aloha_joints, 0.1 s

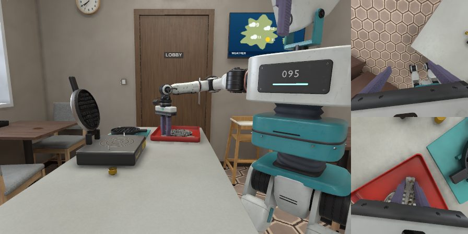R joints 93 129 -99 108 -94 85 156, 144 -617 17, -1 0 -100, 7 -100 0, 30. L joints 130 21 -95 62 -60 115 -134, 475 157 387, 0 0 -100, 0 -100 0, 128. Torso joints 333. Base. Camera 829 217 290, -67 -73 -15, -74 67 1
[2.277, 0.375, -1.665, 1.085, -1.042, 2.012, -2.342, 1.00, 1.626, 2.246, -1.723, 1.887, -1.637, 1.485, 2.721, 0.23, 0.333, 0.000, 0.000, 0.000]

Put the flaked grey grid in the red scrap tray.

[2.277, 0.374, -1.665, 1.085, -1.042, 2.012, -2.342, 1.00, 1.629, 2.256, -1.720, 1.890, -1.633, 1.478, 2.712, 0.37, 0.333, 0.000, 0.000, 0.000]
